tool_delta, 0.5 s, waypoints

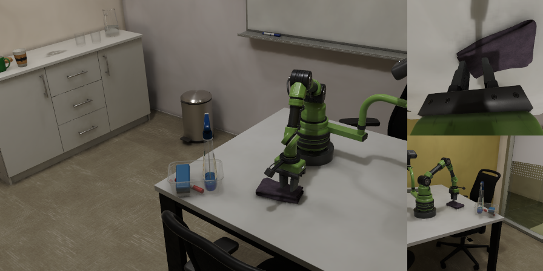R 245 899 1339, 0 100 0, -77 0 64, 28. Camera 960, -3 46 89, 100 6 0

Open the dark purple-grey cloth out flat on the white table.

R508499512500500463500
